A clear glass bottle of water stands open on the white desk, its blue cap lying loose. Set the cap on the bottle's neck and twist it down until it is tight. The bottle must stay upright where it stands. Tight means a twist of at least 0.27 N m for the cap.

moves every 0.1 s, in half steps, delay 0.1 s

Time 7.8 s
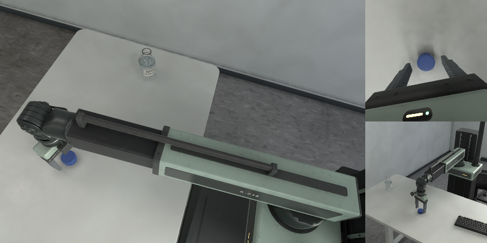C560 R425709329500600500549500587080e449643324

hold
hold
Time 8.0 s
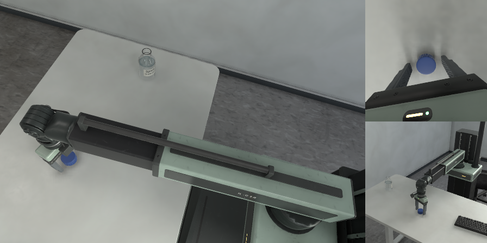C560 R425711329500600500549500587080e449644324

hold
hold
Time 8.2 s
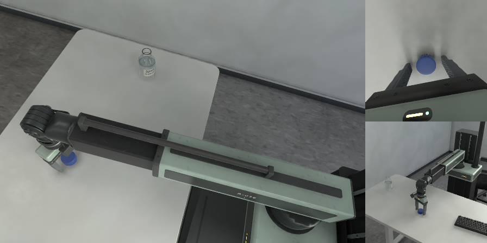C560 R425711329500600500549500587080e449644324

R500500500500500500464
hold
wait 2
